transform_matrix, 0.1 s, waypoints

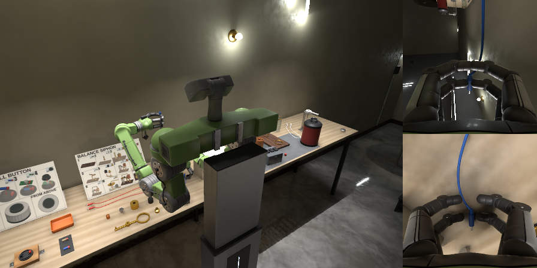R 562 -122 0, -12 10 -99, 61 79 0, 22, tips 18 -19 130, 18 19 130, -18 18 130, -18 -18 130. L 507 34 529, 25 -97 0, 97 25 0, 0, tips 19 6 129, 18 -3 130, -18 -10 129, -18 10 129. Base. Camera -718 546 1085, 75 -48 -45, -54 -84 -1
right matrix: -0.781 0.613 -0.117 0.562 0.606 0.790 0.095 -0.122 0.150 0.004 -0.989 0.000; gripper: 0.022; thumb: 0.018 -0.019 0.130; index: 0.018 0.019 0.130; middle: -0.018 0.018 0.130; ring: -0.018 -0.018 0.130
left matrix: 0.003 0.969 0.245 0.507 -0.002 0.245 -0.969 0.034 -1.000 0.002 0.003 0.529; gripper: 0.000; thumb: 0.019 0.006 0.129; index: 0.018 -0.003 0.130; middle: -0.018 -0.010 0.129; ring: -0.018 0.010 0.129
base: 0.000 0.000 0.000

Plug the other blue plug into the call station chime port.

right matrix: -0.772 0.624 -0.122 0.562 0.617 0.782 0.093 -0.122 0.154 -0.003 -0.988 -0.001; gripper: 0.012; thumb: 0.018 -0.014 0.130; index: 0.018 0.014 0.130; middle: -0.018 0.014 0.131; ring: -0.018 -0.014 0.131
left matrix: 0.004 0.970 0.245 0.507 -0.010 0.245 -0.969 0.034 -1.000 0.001 0.010 0.529; gripper: 0.001; thumb: 0.019 -0.005 0.121; index: 0.018 0.015 0.116; middle: -0.018 0.007 0.117; ring: -0.018 -0.008 0.117
